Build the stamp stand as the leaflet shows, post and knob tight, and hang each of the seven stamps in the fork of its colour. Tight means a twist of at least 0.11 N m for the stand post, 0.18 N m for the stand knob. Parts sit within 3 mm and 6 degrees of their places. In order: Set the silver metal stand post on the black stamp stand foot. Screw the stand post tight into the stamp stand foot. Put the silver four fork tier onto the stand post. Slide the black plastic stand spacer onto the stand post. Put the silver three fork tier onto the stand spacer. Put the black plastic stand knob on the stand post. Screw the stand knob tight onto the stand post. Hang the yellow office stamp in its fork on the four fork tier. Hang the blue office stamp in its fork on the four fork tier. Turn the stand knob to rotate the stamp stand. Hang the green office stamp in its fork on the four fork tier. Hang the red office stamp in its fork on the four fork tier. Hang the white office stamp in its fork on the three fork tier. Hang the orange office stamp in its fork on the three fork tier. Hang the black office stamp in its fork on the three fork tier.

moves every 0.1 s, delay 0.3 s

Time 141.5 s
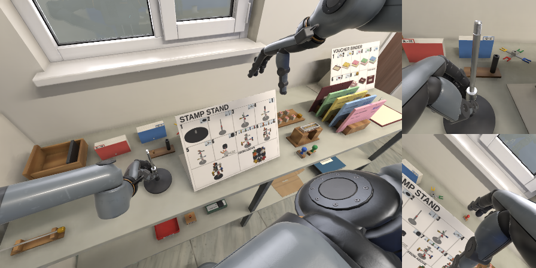C546 R548561362500600500451500587096t517487622i529606624m506607625r482607621e597505262 L455637333550578537559500419010t516466623i525439624m506440624r486457556e384558248

L500505500499505500500
L500505499499505499500
L500505499499505499500
L500505500499505500500
L500505500499505500500
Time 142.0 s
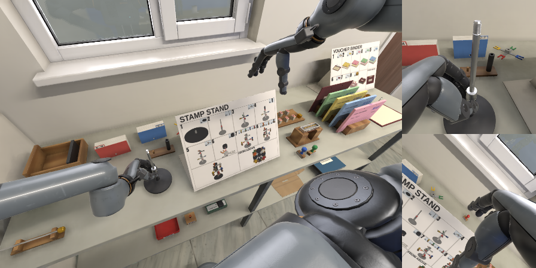C546 R548561362500600500451500587096t517487622i529606624m506607625r482607621e597505262 L455637333553579532552500414010t516466623i525439624m506440624r486457556e383556248

L500505499499505500500
L500505499499505500500
L500505500499505499500
L500505499499505499500
L501505499499504500500
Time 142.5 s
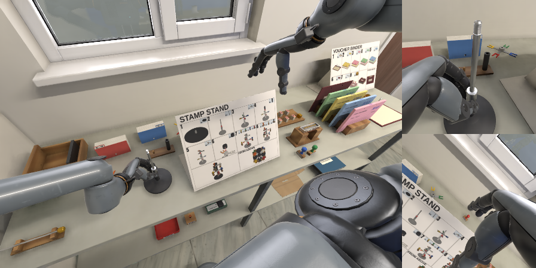C546 R548561362500600500451500587096t517487622i529606624m506607625r482607621e597505262 L454637333555579527544500410010t517466623i525439624m506440624r486457556e383554248

L501505499499503500500
hold
L501505499499502500500
L501505499499503500500
hold
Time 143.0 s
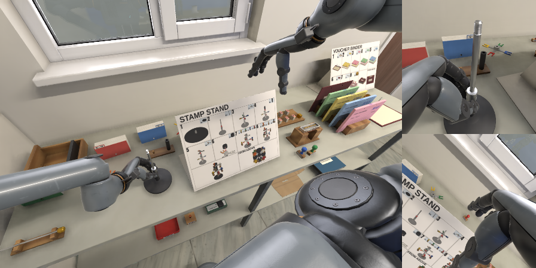C546 R548561362500600500451500587096t517487622i529606624m506607625r482607621e597505262 L454637333557579524538500408010t517466623i525440624m506440624r486457556e383551248

L501505499499502499500
hold
L501506499499502500500
L501505499499503500500
hold
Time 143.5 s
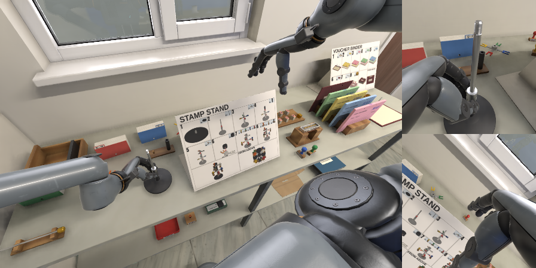C546 R548561362500600500451500587096t517487622i529606623m506607625r482607621e597505262 L454637333558578522536500407010t517466623i525440624m506440624r486457556e384550249

L501505499499502500500
L501505499499503500500
L501506499499504500500
L501505499499505499500
L501505499499505499500
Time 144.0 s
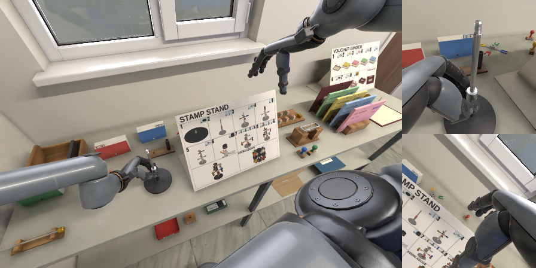C546 R548561362500600500451500587096t517487622i529606624m506607625r482607621e597505262 L454637333558579520533500406010t517466623i525440624m506440624r486457556e384549249

L501505499499505500500
L501505499499506500500
L501505499499506500500
L501505499499505500500
L501505499499505500500
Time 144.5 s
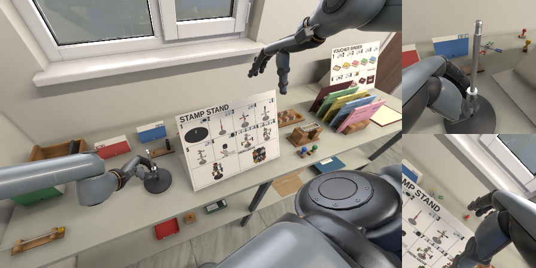C546 R548561362500600500451500587096t517487622i529606624m506607625r482607621e597505262 L454637333560579516525500403010t518466623i525440624m506440624r486457556e385547251

L501506499499506500500
L501505499499505499500
L501505499499503499500
L501505499499503500500t501467484i499516494
hold
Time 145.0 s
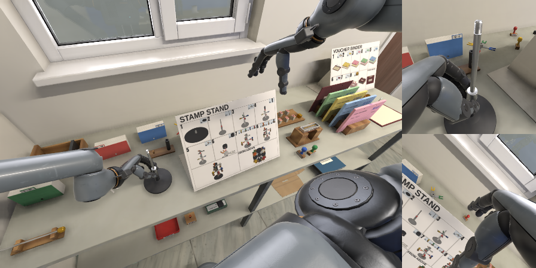C546 R548561362500600500451500587096t517487622i529606624m506607625r482607621e597505262 L454637333561579510517500401010t518467623i525440624m506440623r486457556e387543253

L501505498499502500500
hold
L501505499499503500500
hold
L501505499499502500500
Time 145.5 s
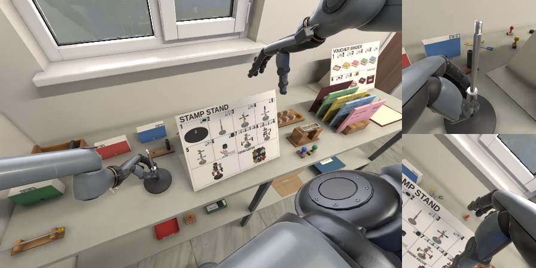C546 R548561362500600500451500587096t517487622i529606624m506607625r482607621e597505262 L454637333561579508514500401010t518466623i525440624m506440623r486457556e388542254

L501505499499502499500
L501506499499503499500
hold
L501505499499503500500
L501505499499504500500
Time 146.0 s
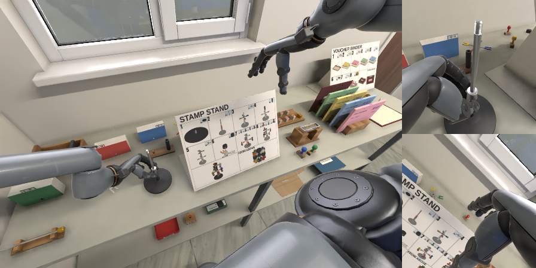C546 R548561362500600500451500587096t517487622i529606624m506607625r482607621e597505262 L454637334562578507511500401010t518466623i525440624m506440623r486457556e389541255

L501505499499505500500t500467484m500515493
hold
L501505499499503500500
hold
L500505499500502500500
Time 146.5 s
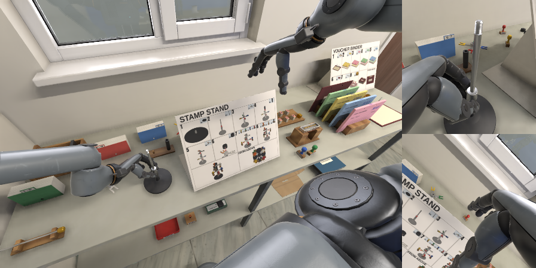C546 R548561362500600500451500587096t517487622i529606624m506607625r482607621e597505262 L454637334562578503505500400010t517466623i525440624m506440624r486457556e390539257

L500505499500502500500
L500505499499502500500
hold
hold
Lt500475490i499512496m500512495
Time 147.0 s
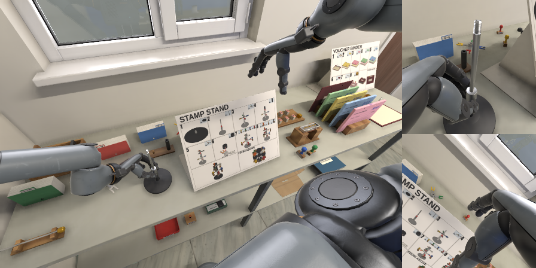C546 R548561362500600500451500587096t517487622i529606624m506607625r482607621e597505262 L454637334562578502503500400010t517466623i525440624m506440624r486457556e391539257

Lt500491498i500504499m500504499
Lt500501500i500499500m500499500
Lt500501500i500499500
Lt500502500i500498500m500498500
L501502499500501500500t500502500i500498500m500498500
Lt500507500i501495500m500494500r500501502
Lt500512500i501488500m500486500r500501505
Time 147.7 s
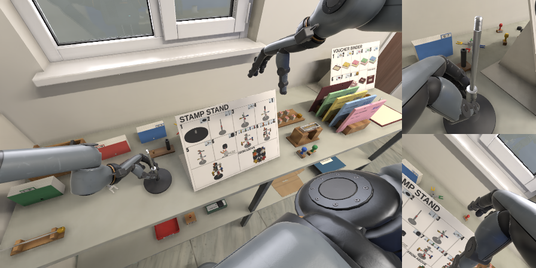C546 R548561362500600500451500587096t517487622i529606624m506607625r482607621e597505262 L454638333562579501502499400014t517468623i525437625m506439624r486457556e392538258

Lt500515500i501486500m500481500r500501505
Li501490500m500488501r500501505
Lm500496501r500501505
Lr500501505
hold
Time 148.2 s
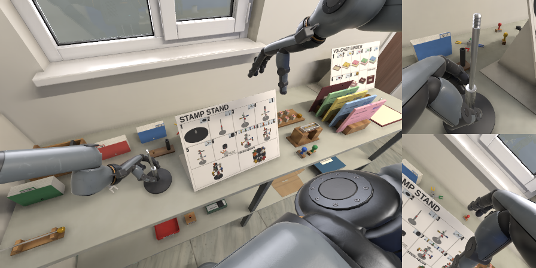C546 R548561362500600500451500587096t517487622i529606624m506607625r482607621e597505262 L455639333562579500501499400041t517481623i526424625m506422624r487459561e392539258

hold
hold
L498499500500498501500
L496499499499497503500
L495498498499495504500
L494496497499493505500
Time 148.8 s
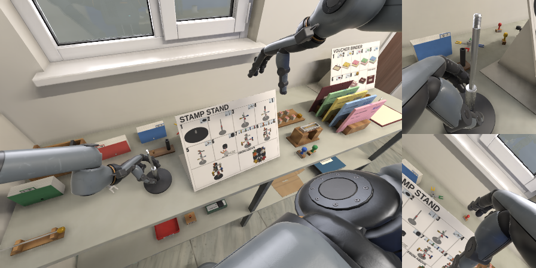C546 R548561362500600500451500587096t517487622i529606624m506607625r482607621e597505262 L455639333562579501502499400047t517485623i526422625m506421625r487460567e392539258

L492494496499492507500e496492493
L491492496499491508500
L491491496498490508500
L492490496498490509500
L493488496498490509500
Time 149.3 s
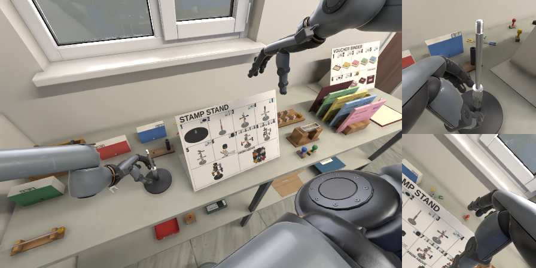C546 R548561362500600500451500587096t517487622i529606624m506607625r482607621e597505262 L451637332553585506514498401047t517485623i526422625m506421625r487460567e391535256

L494487497497491509500
L495485498496494510500
L496482498496496512500
L497478499496497513500
L497476499495497512500
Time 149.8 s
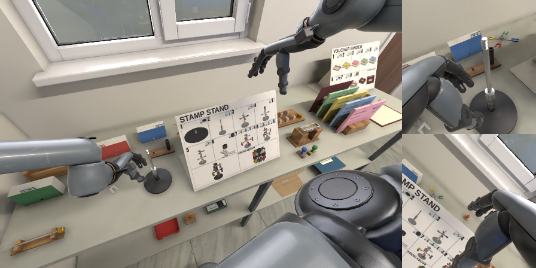C546 R548561362500600500451500587096t517487622i529606624m506607625r482607621e597505262 L446631330537592511532498405047t517485623i526422625m506421625r487460567e391528254

L496475499494497512500
L496474499495497512500
L495474499497498509500
L494474499498500505500
L493473500498500502500
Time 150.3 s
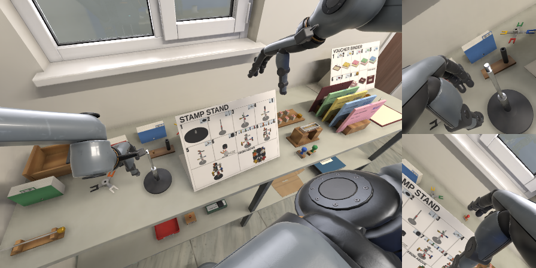C546 R548561362500600500451500587096t517487622i529606624m506607625r482607621e597505262 L443618329514599504539499408047t517485623i526422625m506421625r487460567e401512255

L493472500499500501500
L493471500499500502500
L493471500
L494470501499500501500
L493469501499500502500
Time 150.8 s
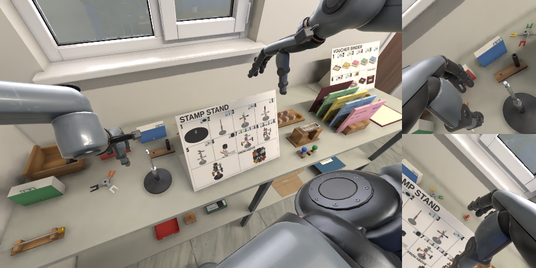C546 R548561362500600500451500587096t517487622i529606624m506607625r482607621e597505262 L439603329506600502540499408047t517485623i526422625m506421625r487460567e403504249

L492468501499500502500
L491467501499500502500e498493484
L492471501
L494475501499501501500
L495481501499500501500
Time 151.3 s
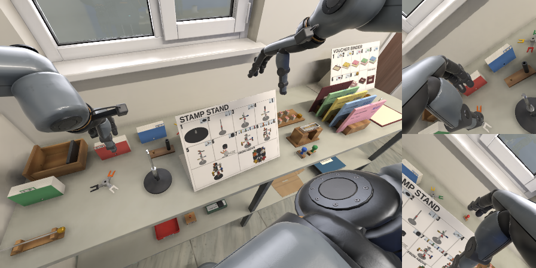C546 R548561362500600500451500587096t517487622i529606624m506607625r482607621e597505262 L435586329502600500540499408047t517485623i526422625m506421625r487460567e400499240

L497487500
L499494500
L500498500
hold
hold
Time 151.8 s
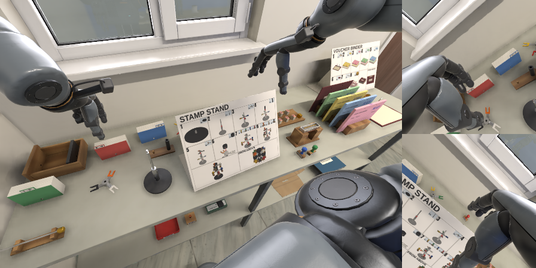C546 R548561362500600500451500587096t517487622i529606624m506607625r482607621e597505262 L433575329501600499540499408047t517485623i526422625m506421625r487460567e399497234

B500500498
B500500493
B500500485
L500500500 B500500477
R502500500 L501500501 B500500469
B500500462
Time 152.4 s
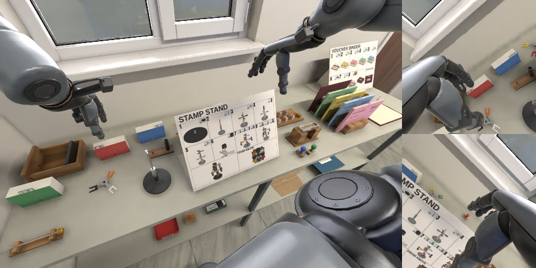C546 R548561362500600500451500587096t517487622i529606623m506607625r482607621e597505262 L433575329501600499540499408047t517485623i526422625m506421625r487460567e399497233

B500500455
R501500499 B500500450
B500500444
L501499500 B500500438
B500500434
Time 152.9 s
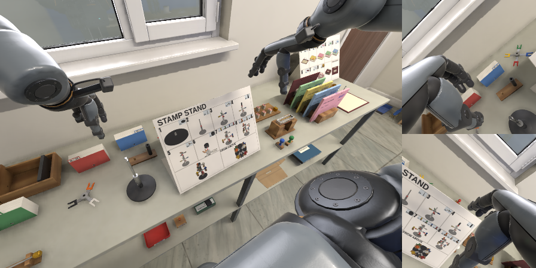C546 R548561362500600500451500587096t517487622i529606623m506607625r482607621e596505264 L433575330501600499540498408047t517485623i526422625m506421625r487460567e399497232

R501500500 B500500429
B500500425
L500500500500501500500 B500500422
B500500420
B500500418
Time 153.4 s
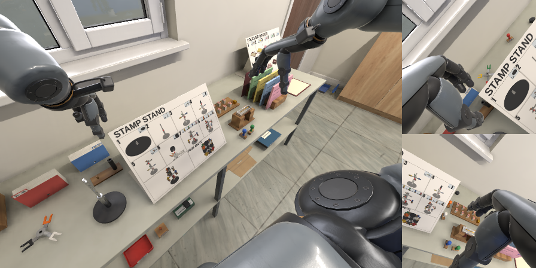C546 R548561362500600500451500587096t517487622i529606623m506607625r482607621e596505264 L433575330501600499540498408047t517485623i526422625m506421625r487460567e399497231

L501500499 B500500416
B500500416
B500500417
B499500419
B499500420
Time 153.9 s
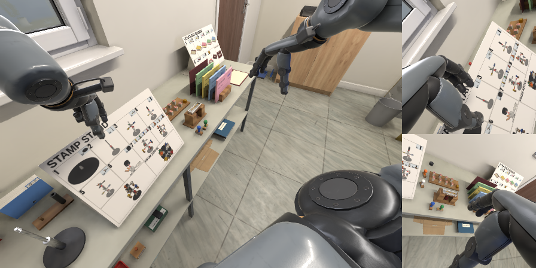C546 R548561362500600500451500587096t517487622i529606623m506607625r482607621e596505264 L433575330501600499539498408047t517485623i526422625m506421625r487460567e398498231

B500500423
B500500426
L499500500 B500500431
B500500435
B500500441
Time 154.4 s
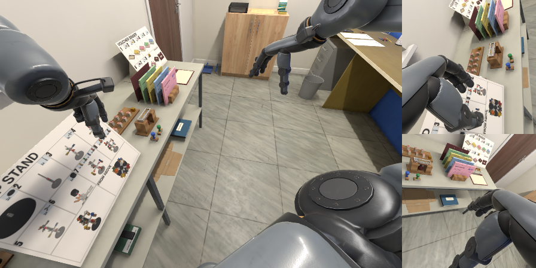C546 R548561362500600500451500587096t517487622i529606623m506607625r482607621e596505264 L433575330501600499539498408047t517485623i526422625m506421625r487460567e398498231

B500500447
B500500453
R499500500 L499500500 B500500460
B500500467
B500500474
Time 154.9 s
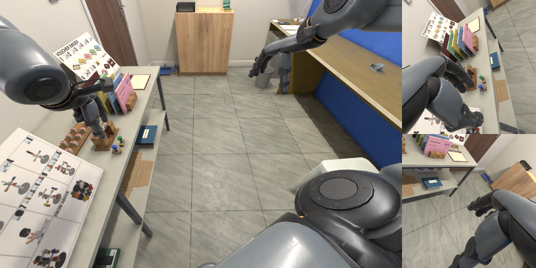C546 R548561362500600500451500587096t517487622i529606623m506607625r482607621e596505263 L433575330501600499539498408047t517485623i526422625m506421625r487460567e398498232

L499500499 B500500481
R498500500 B500500488
L499500499500499500500 B501500495
B510500500
L499500500 B524500501
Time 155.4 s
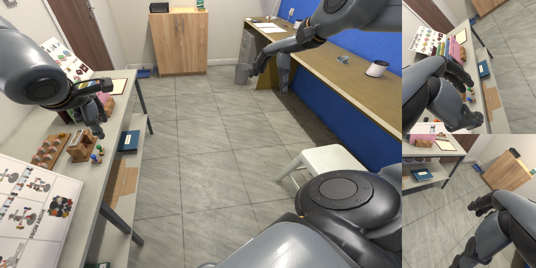C546 R548561362500600500451500587096t517487622i529606623m506607625r482607621e597505262 L433575330501600499539498408047t517485623i526422625m506421625r487460567e398498234

B539500501
B549500501
B554500501
B553500501
B547500501
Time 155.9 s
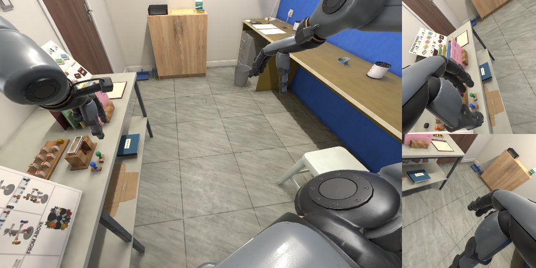C546 R548561362500600501451499587096t517487622i529606623m506607625r482607621e598505261 L432575330501600499540499408047t517485623i526422625m506421625r487460567e400498233

B535500500
B520500500
B507500501
B501500506
B501500514
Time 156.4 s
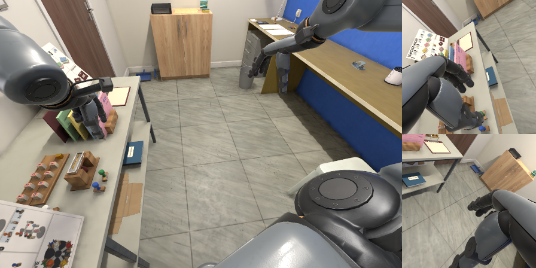C547 R548561362500600500451500587096t517487622i529606623m506607625r482607621e598505260 L433576329501600498540498408047t517485623i526422625m506421625r487460567e400497232

B503500524
R496501503 L497502502500500500500 B504500532
B505500540
B506500546
L500499498 B507500552
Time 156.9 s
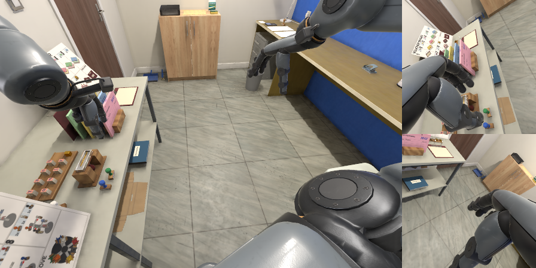C546 R548561362500600500451500587096t517487622i529606623m506607625r482607621e597505261 L432575330501600499540499408047t517485623i526422625m506421625r487460567e399498235

B508500558
L499500500 B509501564
R498500501 B510501569
B511501574
L499500499 B511501577
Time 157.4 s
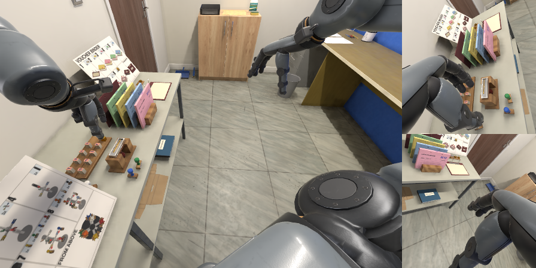C546 R547561362500600500451500587096t517487622i529606623m506607625r482607621e598505260 L432575329500600499540499408047t517485623i526422625m506421625r487460567e399497236

B511501580
B511501581
B511501582
R499500500 B511501583
B512501583
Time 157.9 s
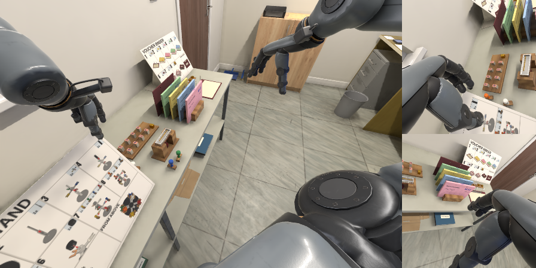C546 R547561362500600500451500587096t517487622i529606623m506607625r482607621e599505259 L432575329501600499540499408047t517485623i526422625m506421625r487460567e399498236

B512501581
B511501578
B510501575
B510501571
R501499499 B509501566
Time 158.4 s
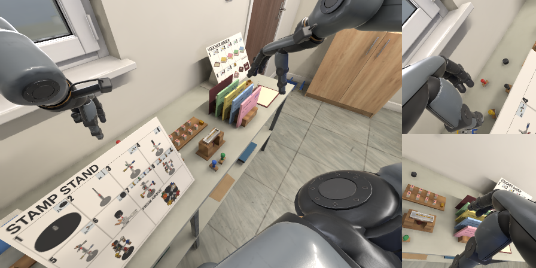C546 R547561362500600500451500587096t517487622i529606623m506607625r482607621e599505259 L432575329501600499540499408047t517485623i526422625m506421625r487460567e400497236

B508501561
B508501555
R501500499 B507501549
B506501541
B505501534
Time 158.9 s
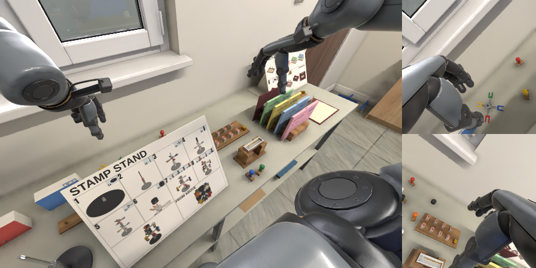C546 R547561362500600500451500587096t517487622i529606623m506607625r482607621e598505260 L432575329501600499540499408047t517485623i526422625m506421625r487460567e399498235

R501499499 L501499500 B504501527
B502500519
R502500499 L501500500 B501500511
L502500500
hold
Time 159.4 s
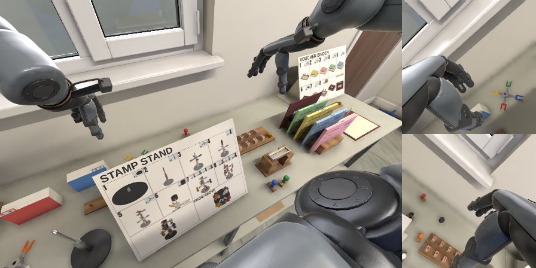C546 R547561362500600500451500587096t517487622i529606623m506607625r482607621e598505261 L432575329501600499540499408047t517485623i526422625m506421625r487460567e399498234

hold
hold
hold
L495499495500499500500
L489499490500497500500
L482499485500494500500
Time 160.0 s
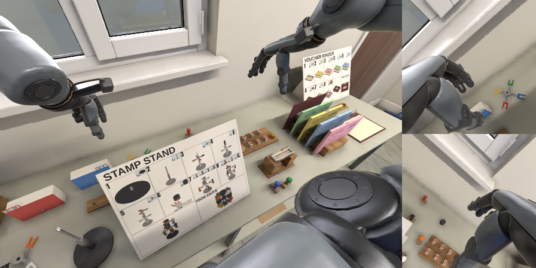C546 R548561362500600500451500587096t517487622i529606623m506607625r482607621e597505262 L432575330501600499540499408047t517485623i526422625m506421625r487460567e399497234

L476498480500493500500
L470498475500491500500
L466499472500490500500e489504468
L465499472500489500500
L467499472500489500500
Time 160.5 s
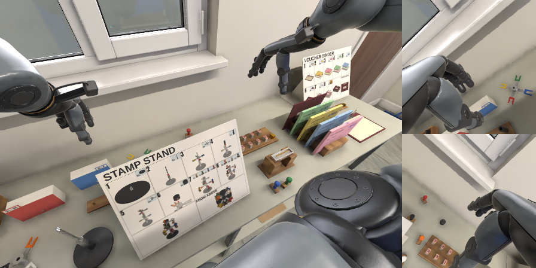C546 R548561362500600500451500587096t517487622i529606623m506607625r482607621e597505262 L426575325501600499546499411047t517485623i526422625m506421625r487460567e395498227

L468499472499490500500e487517468
L467499473499490500500
L467500474500489501500
L469500475500489501500
L471500476499488500500e492521476
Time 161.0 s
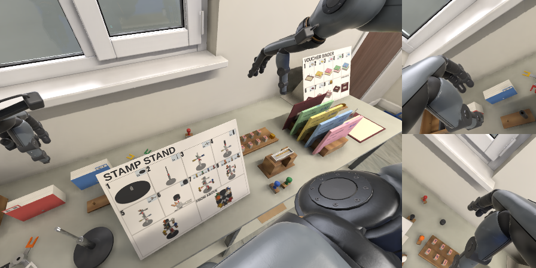C546 R548561362500600500451500587096t517487622i529606623m506607625r482607621e597505262 L406574308501600500563499422047t517485623i526422625m506421625r487460567e388504208

L471500477499487500500
L471503478499487501500
L472504479500487501500
L473505479500486500500
L473506478499486500500
